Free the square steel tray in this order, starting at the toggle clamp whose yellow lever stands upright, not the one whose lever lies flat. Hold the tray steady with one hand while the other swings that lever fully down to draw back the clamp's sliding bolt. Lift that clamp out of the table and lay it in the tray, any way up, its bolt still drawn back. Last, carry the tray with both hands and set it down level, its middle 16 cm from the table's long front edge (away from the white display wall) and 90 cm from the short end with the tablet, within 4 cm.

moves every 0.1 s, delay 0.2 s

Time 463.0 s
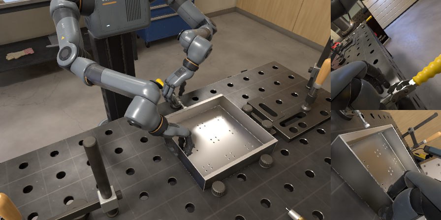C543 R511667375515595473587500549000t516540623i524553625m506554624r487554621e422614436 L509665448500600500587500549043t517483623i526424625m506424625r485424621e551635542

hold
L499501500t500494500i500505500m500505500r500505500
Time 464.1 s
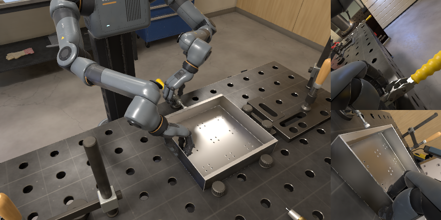C543 R511667375515595473587500549000t517540623i524553625m506554624r487554621e422614436 L509667448500600500587500549026t517474624i525432625m506430625r486436621e551635542

Lt500496500i500505500r500500499
Lt500496500i500505500
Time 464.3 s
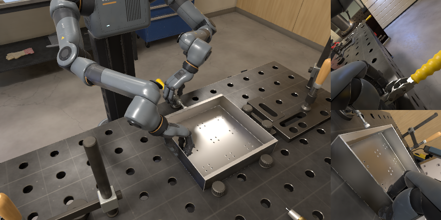C543 R511667375515595473587500549000t517540623i524553625m506554624r487554621e422614436 L509667448500600500587500549022t517471624i525436625m506430625r486438622e551635542

Lt500496500i500505500
Lt500496500i500505500
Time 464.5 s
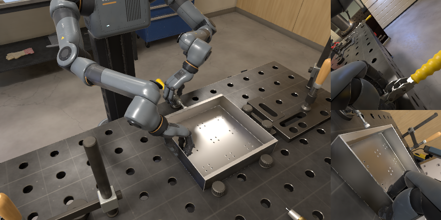C543 R511667375515595473587500549000t517540623i524553625m506554624r487554621e422614436 L509667448500600500587500549019t517470624i525437625m506430625r486437621e551635542

Lt500496500i500501500
Lt500496500
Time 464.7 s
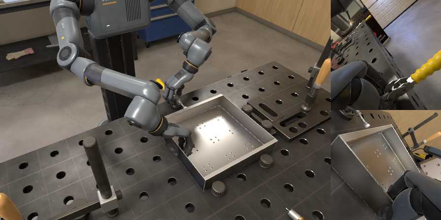C543 R511667375515595473587500549000t517540623i524553625m506554624r487554621e422614436 L509667448500600500587500549016t517467624i525440625m506430625r486437621e551635542

Lt501494498i500505498m500503499r500502499
Lt502481492i499514495m500507497r500504499
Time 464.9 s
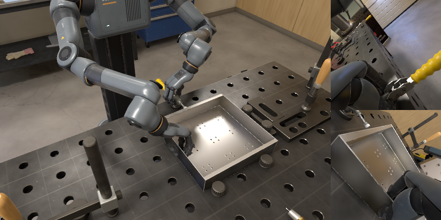C543 R511667375515595473587500549000t517540623i524553625m506554624r487554621e422614436 L509667448500600500587500549013t517465624i525440625m506430625r486437621e551635542

Lt504469485i498521491m500512496r500506498
Lt505466482i498522490m500512496
L500497500r500505498
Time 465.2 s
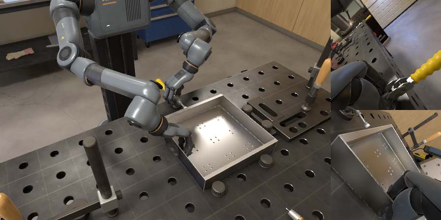C543 R511667375515595473587500549000t517540623i524553625m506554624r487554621e422614436 L509667448500600500587500549011t517464623i524442625m506431625r486437621e551635542

L500492500
L500484500
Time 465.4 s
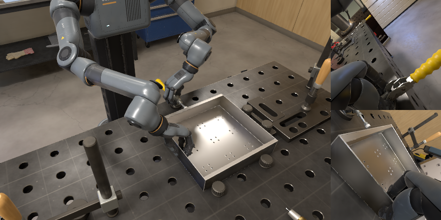C543 R511667375515595473587500549000t517540623i524553625m506554624r487554621e422614436 L509667448500600500587500549008t516463623i524443624m506432624r486439621e551635542

L499473500i498522490
L499461500
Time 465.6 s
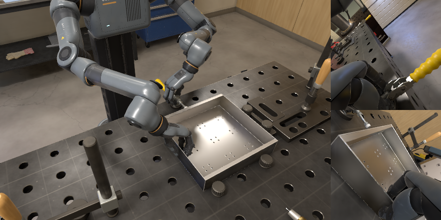C543 R511667375515595473587500549000t517540623i524553625m506554624r487554621e422614436 L509667448500600500587499549008t516462623i524443624m506432624r486439621e551635542

L499452500
R499499500 L499450501
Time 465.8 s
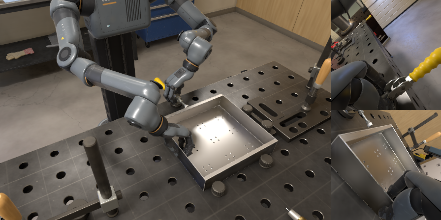C543 R511667375515595474587500549000t517540623i524553625m506554624r487554621e422614436 L509662448501600501587499549008t516462622i525441625m506434624r486439621e553633541

L498457501
L498463500500500501500
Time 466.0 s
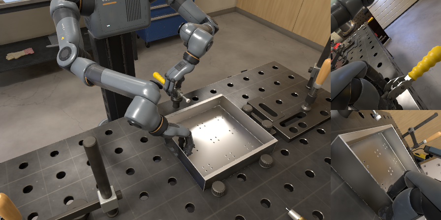C543 R511667375515595473587500549000t517540623i524553625m506554624r487554621e422614436 L509651448501600500587500549007t516462622i525442625m506435623r486439620e554630538

L499471500
L500480501
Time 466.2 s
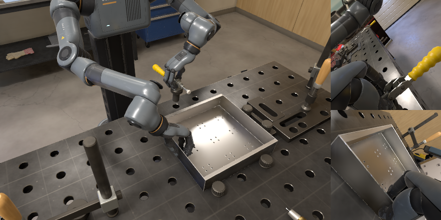C543 R511667375515595473587500549000t517540623i524553625m506554624r487554621e422614436 L509645448501600500587499549007t516462622i525442625m506435623r486439620e555628537

L500489501
Rt508535481i498476488
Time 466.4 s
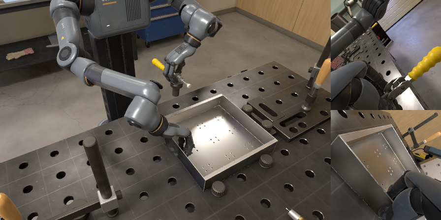C543 R511667375515595473587500549000t517540623i524553625m506554624r487554621e422614436 L509639448500600500587500549007t516462622i525442625m506435623r486439620e556626535

L499498500
hold
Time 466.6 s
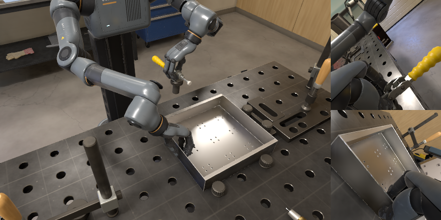C543 R511667375515595473587500549000t517540623i524553625m506554624r487554621e422614436 L509636448500600500587500549007t516462622i525442625m506435623r486439620e556625534

hold
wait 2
L498497501
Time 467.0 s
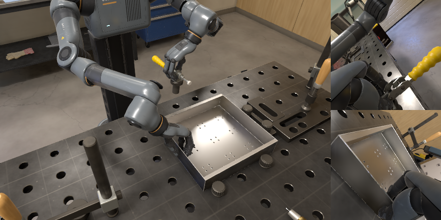C543 R511667375515595473587500549000t517540623i524553625m506554624r487554621e422614436 L509636448500600500587500549007t516462622i525442625m506435623r486439620e556625534

hold
hold
hold
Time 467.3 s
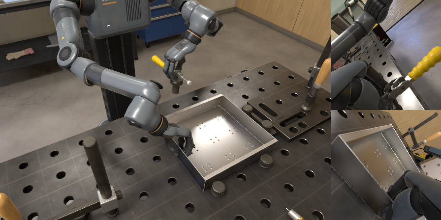C543 R511667375515595473587500549000t517540623i524553625m506554624r487554621e422614436 L509636448500600500587500549007t516462622i525442625m506435623r486439620e556625534

L503498496498498501500
L507497490496495503500
L512497483494492505500
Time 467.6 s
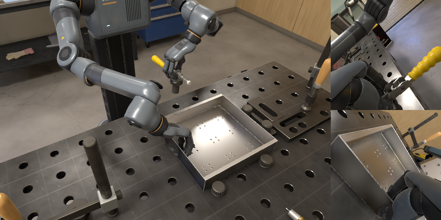C543 R511667375515595473587500549000t517540623i524553625m506554624r487554621e422614436 L509636448500600500587500550007t516462622i525442625m506435623r486439620e556626534

L516497478492489507500
L518496476491488508500
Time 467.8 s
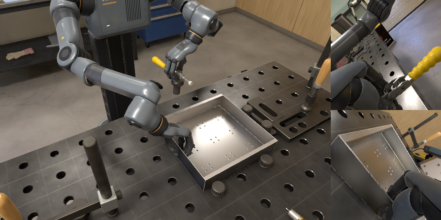C543 R511667375515595473587500549000t517540623i524553625m506554624r487554621e422614436 L510636446498600497585503552007t516462622i525442625m506435623r486439620e556626535

L520496474491487508500
L520496473490487508500
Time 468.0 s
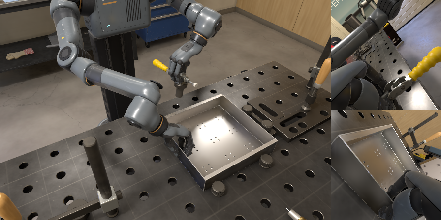C543 R511667375515595473587500549000t517540623i524553625m506554624r487554621e422614436 L514636441493599491580511559007t516462622i525442625m506435623r486439620e555627536

L519496473490487508500m500506498r500503499
L518497474490487508500
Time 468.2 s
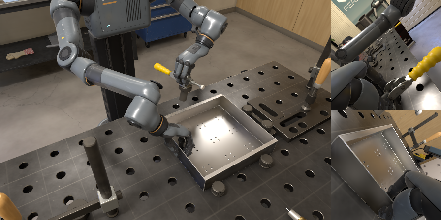C543 R511667375515595473587500549000t517540623i524553625m506554624r487554621e422614436 L518635435488598484574519565007t516462622i525442625m506436623r486439620e554629536

L519498474489487508500
L519502474488487507500
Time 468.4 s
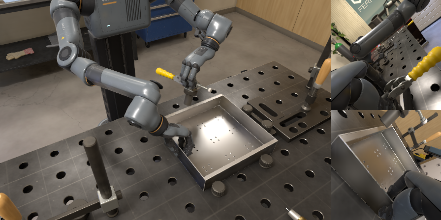C543 R511667375515595473587500549000t517540623i524553625m506554624r487554621e422614436 L523635427483595474563531571007t516462622i525442625m506436623r486439620e552632536

Rm500491496 L518506474488487505500
L517508474488487504500
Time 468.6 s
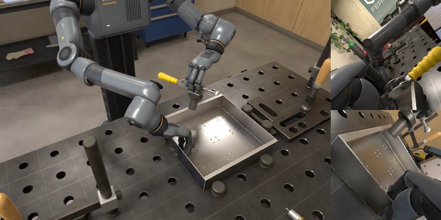C543 R511667375515595473587500549000t517540623i524553625m506554624r487554621e422614436 L526635422481593467557538573007t516462622i525442625m506436623r486439620e551633536

L517509474487486503500
L517510474487486503500e479517496
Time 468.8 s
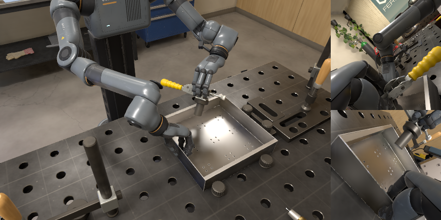C543 R511667375515595473587500549000t517540623i524553625m506554624r487554621e422614436 L530637416481589458548546575007t516462622i525442625m506436623r486439620e548636536

L517510474487487504500
L517510474487487504500
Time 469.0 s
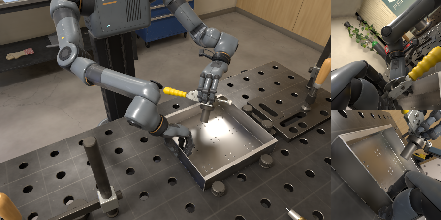C543 R511667375515595473587500549000t517540623i524553625m506554625r487554621e422614436 L534639410483584449538554575007t516462622i525442625m506436623r486439620e545639536

L516512475487487503500
L511519481490490502500
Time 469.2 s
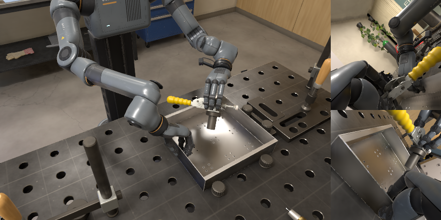C543 R511667375515595473587500549000t517540623i524553625m506554625r487554621e422614436 L538641404486578440529562573007t516462622i525442625m506436623r486439620e540642534

L506526488494494501500
L502525495496497500500
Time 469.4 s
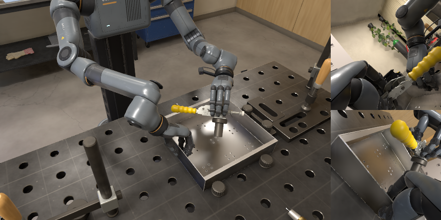C543 R511667375515595473587500549000t517540623i524553625m506554625r487554621e422614436 L542644398490572432521569570006t516462622i525442625m506436623r486439620e536644532

L500520499
L499515501
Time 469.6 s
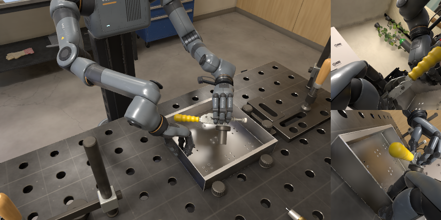C543 R511667375515595473587500549000t517540623i524553625m506554625r487554621e422614436 L544650395492569428517572568006t516462622i525442625m506436623r486439620e534645531

Rt507534481 L499511501500500500500
L499504501
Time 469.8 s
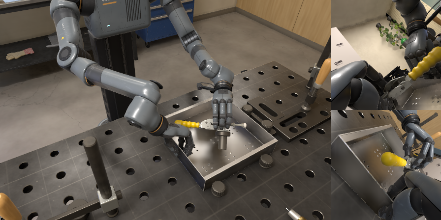C543 R511667375515595473587500549000t517540623i524553625m506554625r487554621e422614436 L544655394493568427516573566006t516462622i525442625m506436623r486439620e534646531

L500500501
hold
